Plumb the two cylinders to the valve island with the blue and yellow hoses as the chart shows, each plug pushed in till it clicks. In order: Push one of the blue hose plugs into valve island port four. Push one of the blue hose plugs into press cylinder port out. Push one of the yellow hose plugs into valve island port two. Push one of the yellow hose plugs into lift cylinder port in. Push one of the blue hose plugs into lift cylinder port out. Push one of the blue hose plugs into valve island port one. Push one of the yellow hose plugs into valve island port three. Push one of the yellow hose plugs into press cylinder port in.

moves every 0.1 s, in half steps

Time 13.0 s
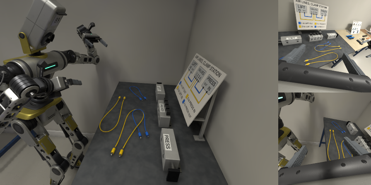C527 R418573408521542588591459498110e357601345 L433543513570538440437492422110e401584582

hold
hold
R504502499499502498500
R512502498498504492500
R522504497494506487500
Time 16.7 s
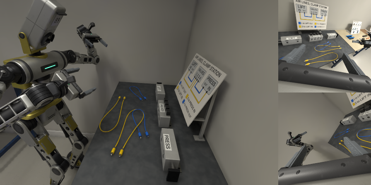C527 R437567413543513589569559458110e354593340 L433543513570538440437492422110e401584582

R497604465425492482500e501492497
R498596454431492486500e501490497
R500588446437492493500e501492497
R499576442442492497500e501492497
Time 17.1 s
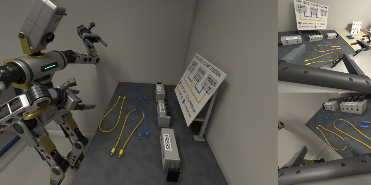C527 R437588403541552575577525441110e353592340 L433543513570538440437492422110e401584582

R497564442449492499500e501494497
R495554445456494499500e502498499
R495542449463496501500e499496498
R494532456470496503500e501492497
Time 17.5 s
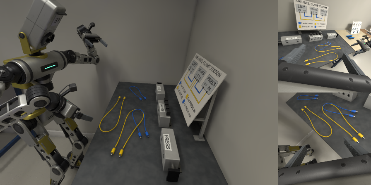C527 R436599391538573557579506439110e353591340 L433543513570538440437492422110e401584582

R495526464476496503500e502498499
R495518472482498502500
R497510482488500502500
R498504492
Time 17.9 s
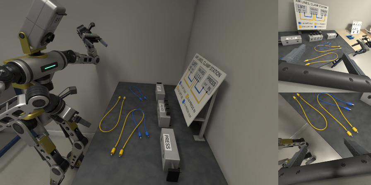C527 R435602386536580549580500440110e353590339 L433543513570538440437492422110e401584582

R499502498498500501500
hold
hold
B500500499
B501500491
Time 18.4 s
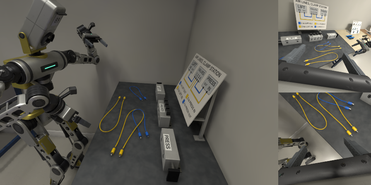C527 R435602385536580548580500440110e353589339 L433543513570538439437492423110e401584582

B503500476
L501500497 B504500459
B505500446
R499500498 B506500438
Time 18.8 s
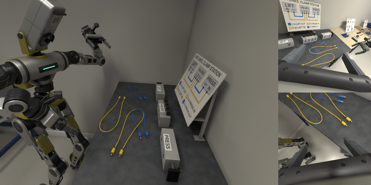C527 R425602373542580543571500430110e340589339 L440543500561538431427492432110e415584574

R499500498 B507499435
R499500498 B507499437
B506500445
B504500457
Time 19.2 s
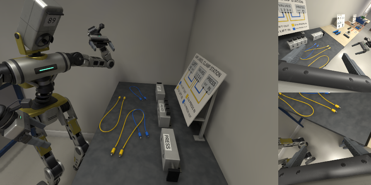C527 R409602359549580535557500418110e319589341 L447543481547539421416492446110e437584558

R501500502 B503500472
B502500488
R503500501 L501500502 B510500498
B524500501
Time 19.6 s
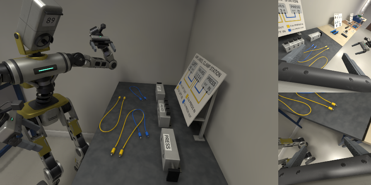C527 R408602356551580532554500416110e315589341 L450543476545538419414492449110e444584552

B539500500
B546500500
B543500500
B531500500
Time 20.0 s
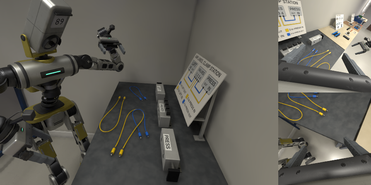C527 R424602344550580533554500416110e329589330 L466543464544539419414492449110e458584541

B514500500
R497498503 B502500506
B499500518
L499500503 B502500533
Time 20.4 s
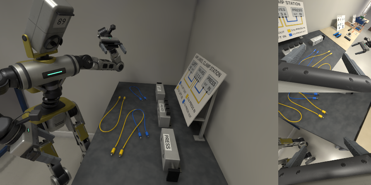C527 R429602345549580535557500418110e335590327 L466543467548538421416492446110e459584541

R504502499 B505500546
B507500557
R501500502 L499500503 B507500565
B508501570
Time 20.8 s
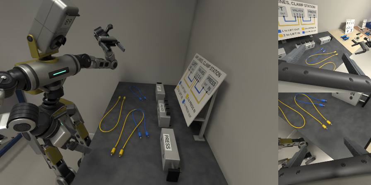C527 R449602356542580543571500430110e358590322 L464543483561538431427492432110e444585553

B508501572
B508500571
B507500567
R500498500 B506500561
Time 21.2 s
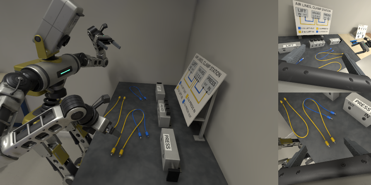C527 R470602374532580551585500447110e389590321 L457543501574538445444492418110e423585565

B505501552
R500500500 B504501541
B503500527
R499500498 L501500497 B502499513
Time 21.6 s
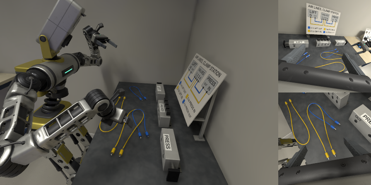C527 R479602385526580554590500456110e407590324 L452543510580538454453492412110e409585571

R497500497
hold
hold
hold
hold
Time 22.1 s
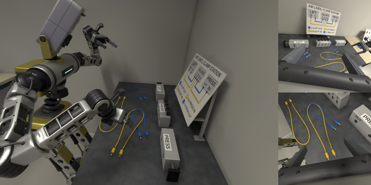C527 R479602384526580554590500456110e407590324 L453543509580538454453492412110e409585571

R504502505500508500500
R510502512500516500493
R516504518500522500500
R519506521500528500489
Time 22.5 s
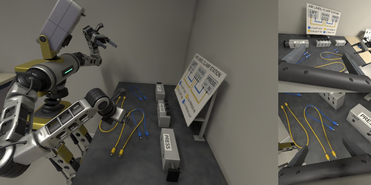C527 R481603387532580551585500447103e408590324 L453543509580538454453492412110e409585571

R520506525500534500500
R520506525500536500495
R521508527500536500500
R523508526500536500494
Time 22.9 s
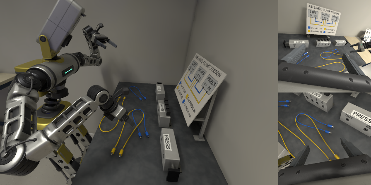C527 R486604392544580541568500427093e413592327 L453543509580538454453492412110e409585571

R523506526500536500500
R521506527500538500495
R520506525500538500500
R520508525500536500495
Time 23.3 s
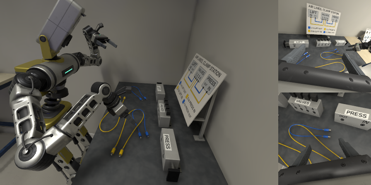C527 R490606398553580527544500410082e421595333 L453543509580538454453492412110e409585571

R520508523500536500500
R520508523500536500495
R520506523500536500500
R518506524500536500494
